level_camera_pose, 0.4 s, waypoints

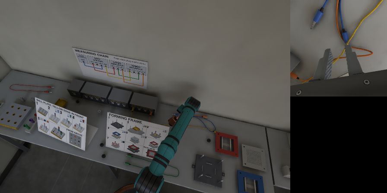R 286 1163 609, -16 98 8, 71 16 -69, 25. Base. Camera 1268, 1 82 57, 100 -1 0
R571791402484598508571516431025 B500500500

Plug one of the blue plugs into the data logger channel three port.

R572796402486599505573514433025
